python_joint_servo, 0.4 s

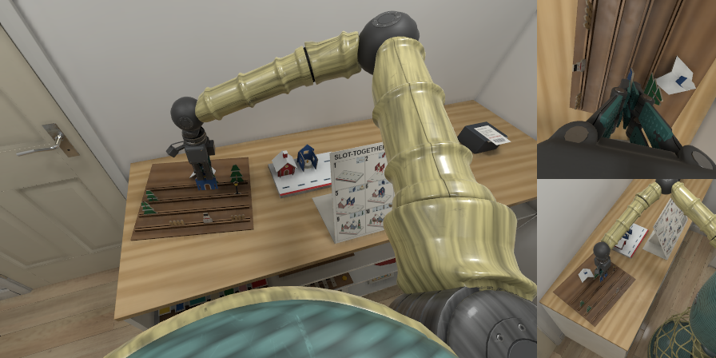R joints 105 31 62 105 98 68 -4, 717 -61 135, 0 1 -100, 95 -30 0, 2. Torso joints 746. Base. Head -24 49. Camera 123 -32 742, 61 -26 -75, -40 -92 0
arm.servo_j([1.824, 0.549, 1.090, 1.826, 1.708, 1.179, -0.071])
arm.gripper.move(0.002)
torso.move(0.746)
base.move(0.000, 0.000, 0.000)
head.move(-0.411, 0.847)

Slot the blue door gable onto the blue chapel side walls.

arm.servo_j([1.900, 0.660, 1.089, 1.874, 1.748, 1.239, -0.194])
arm.gripper.move(0.000)
